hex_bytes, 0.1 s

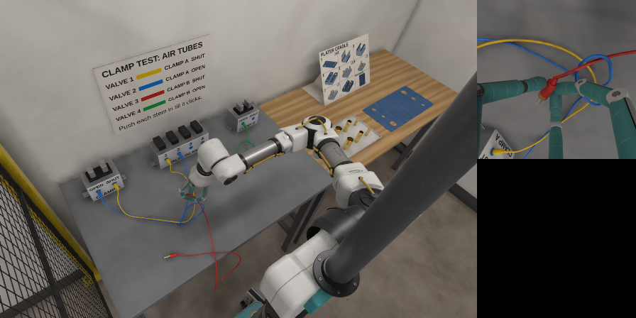R -103 1003 611, -29 96 4, -14 0 -99, 6, tips 0 -20 198, 3 2 199, -5 2 200. Base. Camera 1955, 6 78 63, 100 -8 0

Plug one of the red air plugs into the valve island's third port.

7C96D481E85681090FEE6800800800800800800800800800800800800
